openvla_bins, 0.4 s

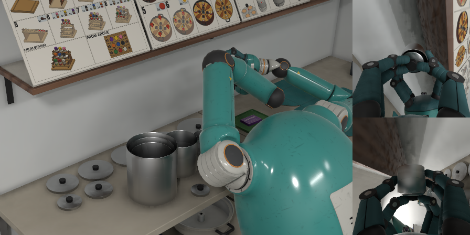R 150 -191 2028, -99 -5 -16, -14 81 58, 51, tips 0 -35 145, 12 34 146, -12 34 147. L 161 -172 2010, -69 -45 57, 34 -89 -30, 12, tips 0 18 129, 12 -10 131, -12 -12 131. Base. Camera 1110, 1 -88 -47

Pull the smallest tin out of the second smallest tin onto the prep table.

128 132 130 99 142 104 74 128 128 128 128 128 128 128 128 128 130 128 128 99 142 104 0 128 128 129 128 130 127 128 129 127 128 128 128
